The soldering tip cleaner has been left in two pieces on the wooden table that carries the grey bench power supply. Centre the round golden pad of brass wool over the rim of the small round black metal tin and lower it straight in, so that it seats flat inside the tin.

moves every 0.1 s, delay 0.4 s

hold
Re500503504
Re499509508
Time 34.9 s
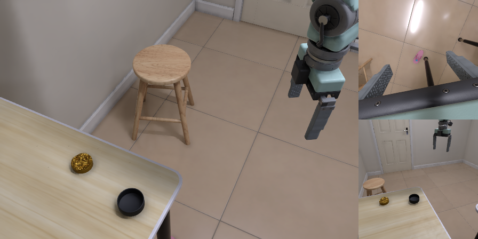C549 R563644372504600501508501400110e530537404

hold
Re498516510
Re496522512
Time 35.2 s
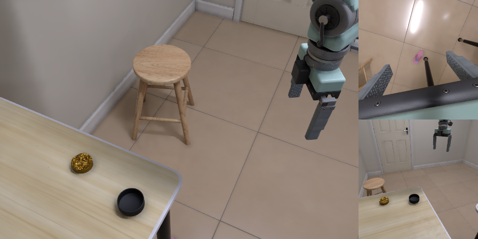C549 R563644372503600501508501400110e530537404

Re495523511
Re495519507
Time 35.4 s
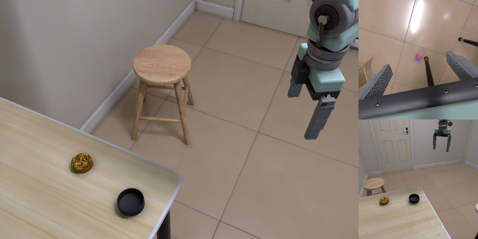C549 R562644372503600501508501400110e530539406

Re494521505
R500500499e493520502
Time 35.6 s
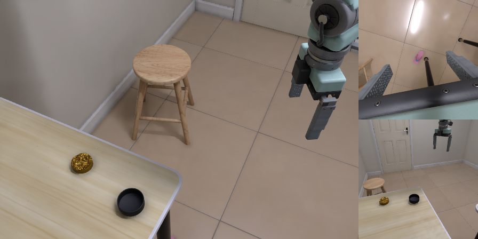C549 R563643372503600502508502400110e530541407

Re491520500
Re490519498
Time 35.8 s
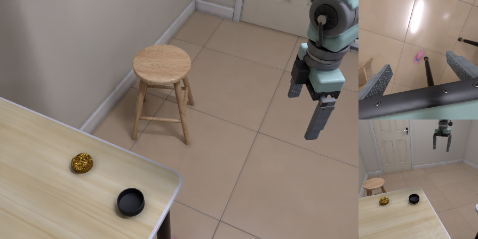C549 R562644372503600502508501400110e528546410

Re489518496
Re489517494
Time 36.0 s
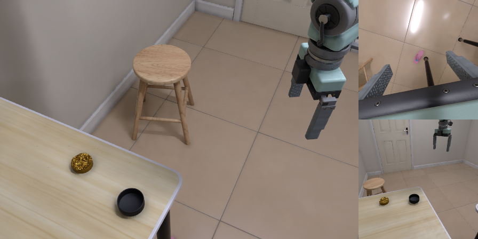C549 R563644372503600501508501400110e527550411

Re489516493
Re489516492
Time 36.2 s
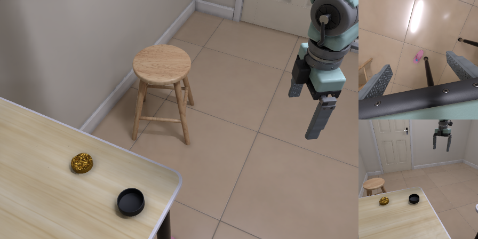C549 R563644372503600501508501400110e525554411

Re491514491
Re492512491
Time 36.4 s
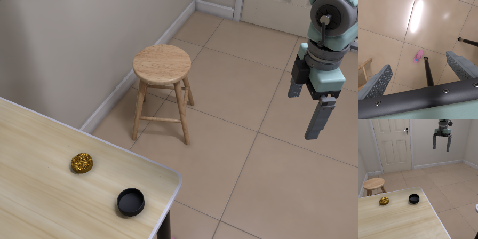C549 R562643372503600501508501400110e523558410

R500502501e493512492
Re494511493
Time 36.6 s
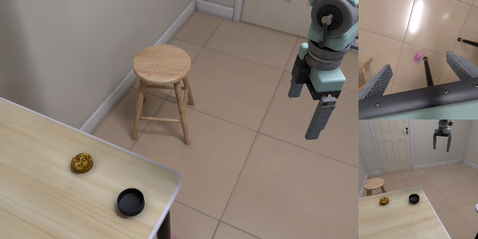C549 R563644372503600501508501400110e521561409

Re497509493
hold
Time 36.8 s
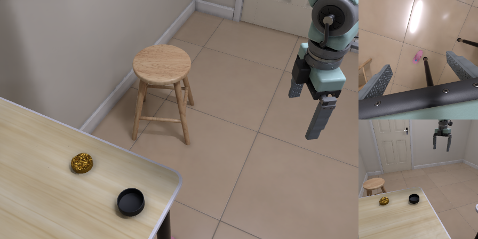C549 R563643372503600501508500400110e519564407

Re498507495
hold
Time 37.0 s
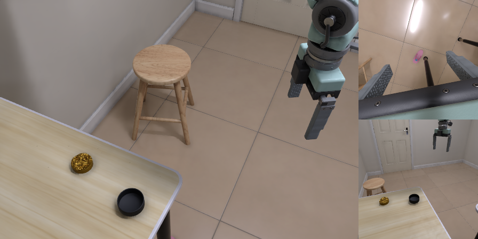C549 R563644372503600501508501400110e518567406

Re498508496
R501500501
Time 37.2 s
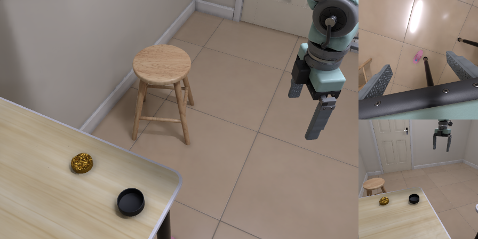C549 R563644372503600501508501400110e517569404

hold
hold
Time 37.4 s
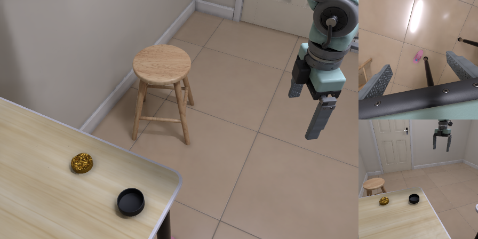C549 R563644372503600501508501400110e516570404

hold
Re502506500
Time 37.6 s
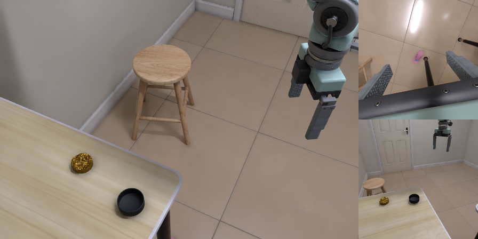C549 R563644372503600501508501400110e516572403

hold
hold
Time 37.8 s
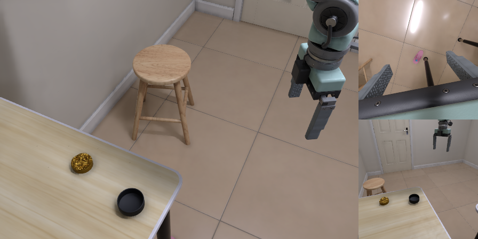C549 R563644372503600501508501400110e516572403

Re502502502
Re502503502
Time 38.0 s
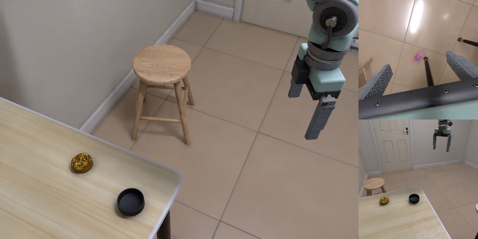C549 R563644372503600501508501400110e516572403

Re503502503
Re503502504
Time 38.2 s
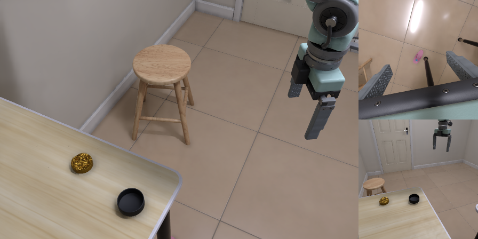C549 R563644373503600501508501400110e516574403

Re504501505
Re504500505
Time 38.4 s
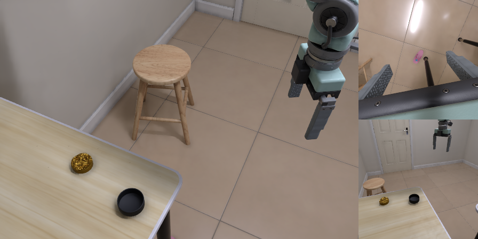C549 R563644372503600501508501400110e516574403

Re504499506
Re504497506
Re503495506
Re503503503
Re503503503
Re503503503
R497501500500501500493
R490502500499503499500
R481504501498506498500
R470507503498509497500e478530522
R463509504498512496500e489523547
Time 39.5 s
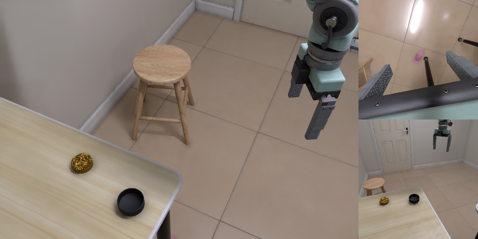C549 R563644372503600501508501400110e516574403

R453507504497517494500e494496573
R437507505496522493500e488491580
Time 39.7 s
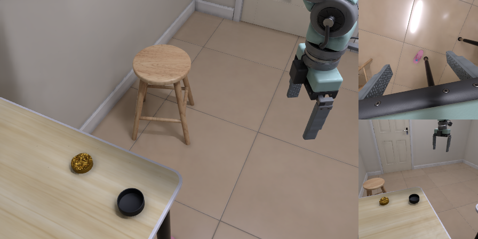C549 R561644372504600500506500400110e514576403

R423500503495527491500e482488581
R410497501494532490500e476492578
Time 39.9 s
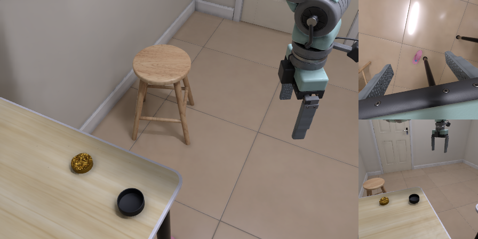C549 R556646373505600498502498400103e509581405

R399503501495534491500
R402514503496530494500
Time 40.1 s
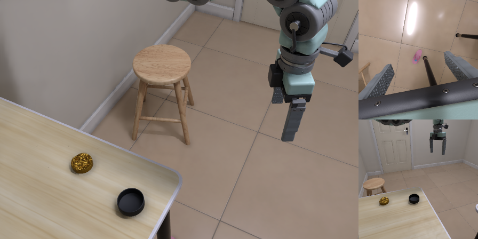C549 R552650374505600497498497400103e508586412

R425518505496522497500
R445514502495517498500e474517527
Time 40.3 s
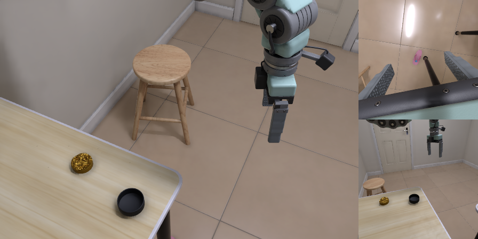C549 R546652375509599493491494401103e506587423

R446514503495517498500e474517524
R446515502494517497500
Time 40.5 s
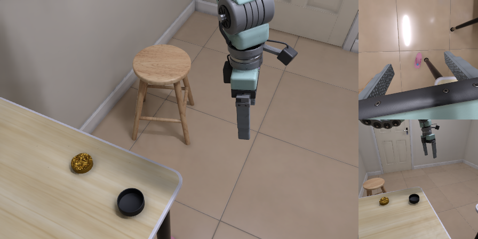C549 R528651375516598487468492406103e501586437

R447514501494517497500e471517522
R446515502495517497500e470518520
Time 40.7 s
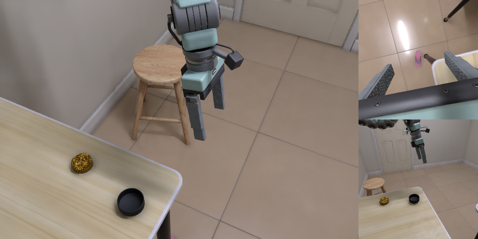C549 R511655376517597482452492413103e495588444

R447514501494517496500e474513518
R448516501495517496500e475514517
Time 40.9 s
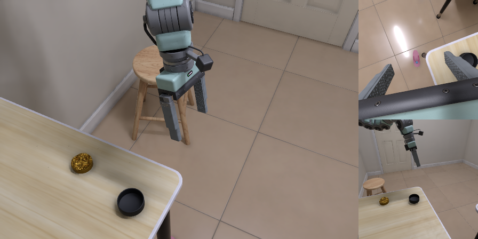C549 R499658378517596477441491420103e489591449

R447517502495517496500e476516514
R447518501495517496500e483512509
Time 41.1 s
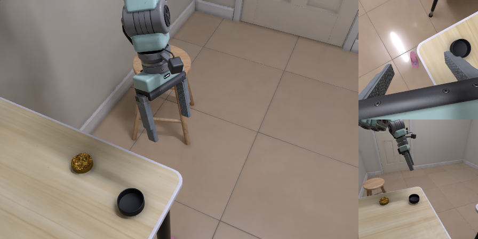C549 R488662378517594472431491428103e483594454

R450519501495516496500e488511506
R452519500495516497500e484519506
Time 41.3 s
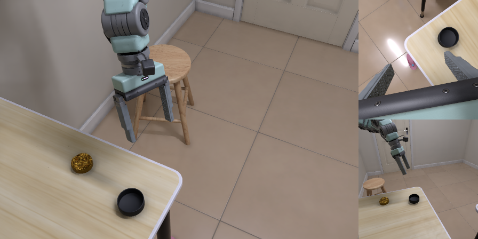C549 R476665379516593466422491438103e477597457

R455520500495515497500e479526508
R459524501496514496500e477528509
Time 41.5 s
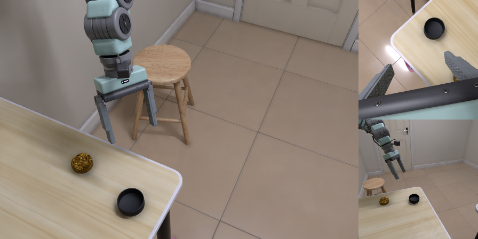C549 R465669379514591461415492449103e472601460

R462525499496514496500e478526506
R469526498496513497500e486521503
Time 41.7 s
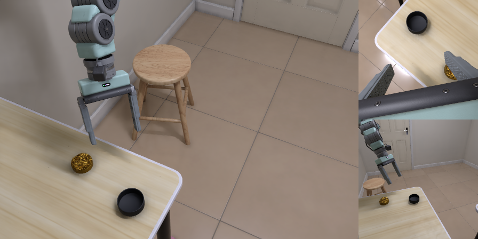C549 R454673380513589457409493460103e469603461

R479527499497510497500
R488520498498507498500
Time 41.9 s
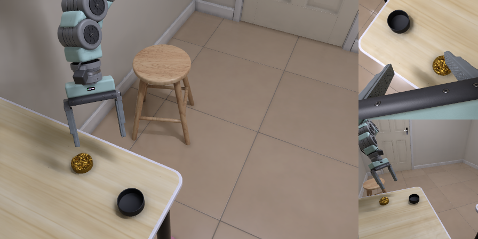C549 R444677380510587453405495471103e465608462

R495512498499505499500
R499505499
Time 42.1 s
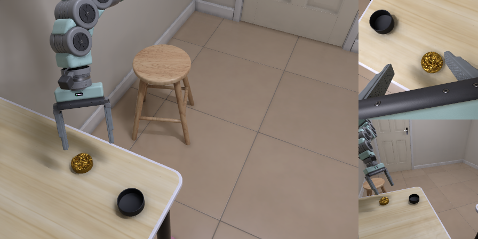C549 R436683380507586449402497481103e460614464

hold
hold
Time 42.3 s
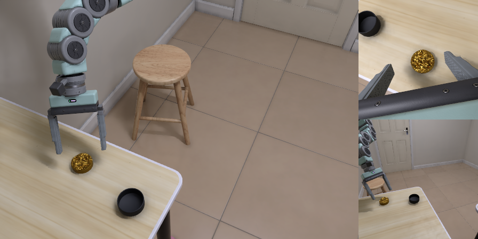C549 R431689380505584447401499489103e459618463

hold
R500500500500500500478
